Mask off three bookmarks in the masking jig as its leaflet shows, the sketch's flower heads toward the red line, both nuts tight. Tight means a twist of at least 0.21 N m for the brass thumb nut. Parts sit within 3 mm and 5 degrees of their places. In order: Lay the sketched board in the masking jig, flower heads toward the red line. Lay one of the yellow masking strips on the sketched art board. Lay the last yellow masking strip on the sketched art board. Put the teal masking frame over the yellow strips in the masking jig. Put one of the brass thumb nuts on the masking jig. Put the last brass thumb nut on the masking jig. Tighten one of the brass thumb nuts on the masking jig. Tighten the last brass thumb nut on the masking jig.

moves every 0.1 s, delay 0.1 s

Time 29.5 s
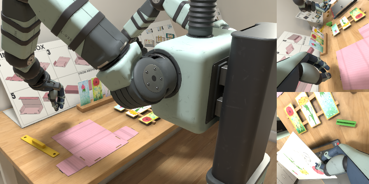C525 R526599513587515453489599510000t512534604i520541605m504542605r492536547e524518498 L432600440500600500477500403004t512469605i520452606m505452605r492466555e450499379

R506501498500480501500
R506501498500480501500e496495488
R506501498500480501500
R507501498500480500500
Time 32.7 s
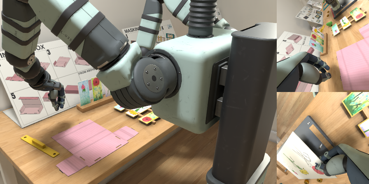C525 R537610515568517571484598491000t512534604i520541605m504542605r492536547e520511484 L432600440500600500477500403004t512469605i520452606m505452605r492466555e450499380

R506509506501499500500
R507510506
R506509505
R505507503
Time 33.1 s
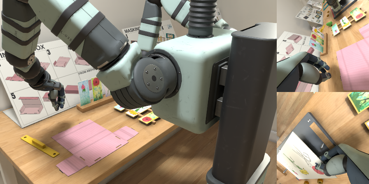C525 R540614517568517572484598492000t512534604i520541605m504542605r492536547e519514486 L432600440501600500477500403004t512469605i520452606m505452605r492466555e450499380

R503504502
hold
hold
hold
R502500500t505534479i493478487
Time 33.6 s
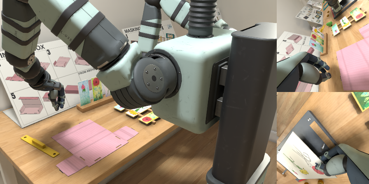C525 R540615518568517572484598492000t512534604i520541605m504542605r492536547e518516487 L432600440500600500477500403004t512469605i520452606m505452605r492466555e450499380

R502502501
R503503501
hold
R502501500
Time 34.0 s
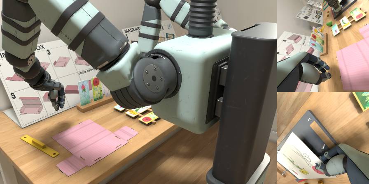C525 R541616518568517572484598492000t512534604i520541605m504542605r492536547e518516488 L432600440500600500477500403004t512469605i520452606m505452605r492466555e450499380

hold
hold
hold
R502498501499500501500t502519492i497489495m500493497
R503497502498500501500t501500500i500499500m500499500
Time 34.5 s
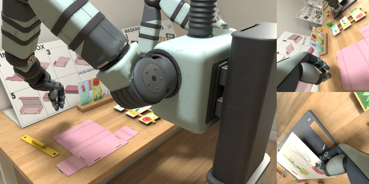C525 R541616518568517572484598492000t512534604i520541605m504542605r492536547e518517488 L432600440501600500477500403004t512469605i520452606m505452605r492466555e450499380

R503497502497500501500t500499500i501500500m500501500
R504498502497499501500i501500500
R504498503497499502500t500500499i500501500m500501499
R504497503497500502500m500501500
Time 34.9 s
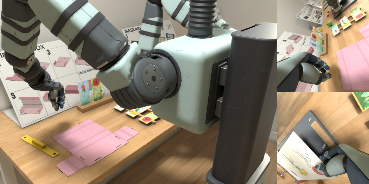C525 R541615519567520571483598488000t512531605i520542606m504543605r492536547e520514489 L432600440501600500477500403004t512469605i520452606m505452605r492466555e450499380

R503497502497500502500t500496500i500507501m500505500
R503497501497500502500t501492500i500510499m500509501r500499504
R503497502497500502500t501490500i500513498m501512500r500498505
R503498502497500502500t501489500i500513499m501512500r500498506
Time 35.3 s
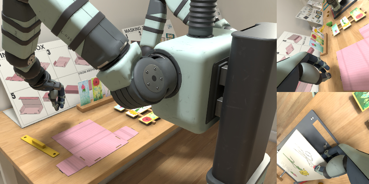C525 R542615520566525571480597485005t512529604i520546606m504546605r492536547e524511492 L432600441500600500477500403004t512469605i520452606m505452605r492466555e450499380

R502498502497500502500t500489500i500512500m501512500r500499505
R502497501497500502500t500489500i500511501m501511500
R503497502497500501500t500489500i500511500m500511500r500500502
R504498502497500501500t500489500i500511500m500511500r500500502
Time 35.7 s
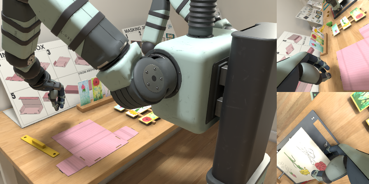C525 R542614520565530569477595480036t512515604i520563605m505563605r492534554e528509494 L432600440501600500477500403004t512469605i520452606m505452605r492466555e450499380

R504498503497500502500t500488500i500511500m500512500
R504498503497500502500t500488500i500511500m500512500
R505497503497500501500t500488500i500511500m500511500
R505497503498500501500t500489499i500511500m500511500
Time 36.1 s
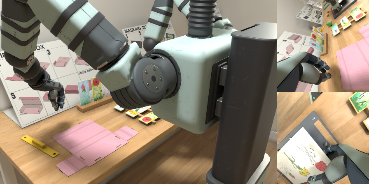C525 R542613521564535569475594476060t512503604i520575605m505576605r492534556e532506495 L432600440501600500477500403004t512469605i520452606m505452605r492466555e450499379

R504499502i500508499m500509500
R502500500i500505499
R500500498m500502500
R498500496i500501500
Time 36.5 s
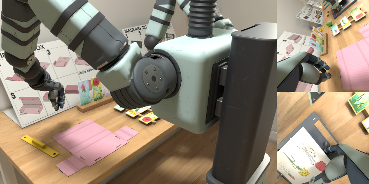C525 R543612521563537568474593473081t512490603i520588604m505589605r492534556e534505496 L432600440501600500477500403004t512469605i520452606m505452605r492466555e450499380

R496501494499500500500r500500499
R495500493
R495500493
R495500494
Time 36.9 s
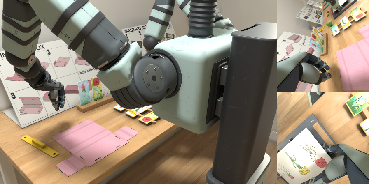C525 R541613519564537568474593473081t512490603i520590604m505590605r492534556e532505495 L432600441500600500477500403004t512469605i520452606m505452605r492466555e450499380

R495499494
R494496493
R493490492
R493485491
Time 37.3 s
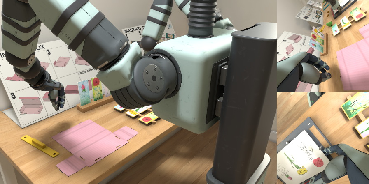C525 R538612516564537567474593473081t512490603i520589604m505590605r492534555e531505493 L432600441500600500477500403004t512469605i520452606m505452605r492466555e450499380

R495479492
R497477494
R499481497
R500487498e508494497
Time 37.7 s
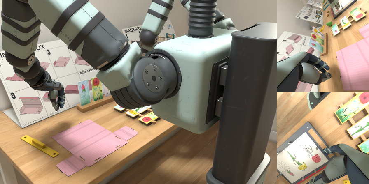C525 R536605514563537568474593473081t512490603i520589604m505590605r492534555e534499488 L432600440501600500477500403004t512469605i520452606m505452605r492466555e450499380

hold
R501498500
hold
hold
